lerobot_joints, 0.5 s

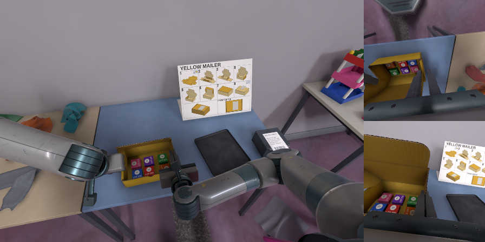R joints 42 27 -97 125 -27 -99 92, 536 -64 888, 91 1 -41, 1 -100 -1, 2. L joints 95 33 -126 138 43 -75 118, 485 158 929, 41 0 -91, -2 100 0, 19. Torso joints 788. Base. Camera 134 -17 1514, 67 -15 -73, -21 -98 0
{"right_j1.pos": 42.1, "right_j2.pos": 26.6, "right_j3.pos": -96.8, "right_j4.pos": 124.7, "right_j5.pos": -27.4, "right_j6.pos": -99.3, "right_j7.pos": 92.0, "right_grip.pos": 1, "left_j1.pos": 95.2, "left_j2.pos": 33.1, "left_j3.pos": -125.8, "left_j4.pos": 138.3, "left_j5.pos": 43.1, "left_j6.pos": -75.4, "left_j7.pos": 118.1, "left_grip.pos": 14, "t1.pos": 788.4, "forward.pos": 0.0, "left.pos": 0.0, "turn_left.pos": 0.0}

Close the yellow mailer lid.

{"right_j1.pos": 42.1, "right_j2.pos": 26.6, "right_j3.pos": -96.9, "right_j4.pos": 124.7, "right_j5.pos": -27.6, "right_j6.pos": -99.4, "right_j7.pos": 92.0, "right_grip.pos": 0, "left_j1.pos": 111.4, "left_j2.pos": 37.4, "left_j3.pos": -125.9, "left_j4.pos": 129.9, "left_j5.pos": 75.1, "left_j6.pos": -61.8, "left_j7.pos": 66.0, "left_grip.pos": 55, "t1.pos": 788.2, "forward.pos": 0.1, "left.pos": 0.0, "turn_left.pos": 0.0}
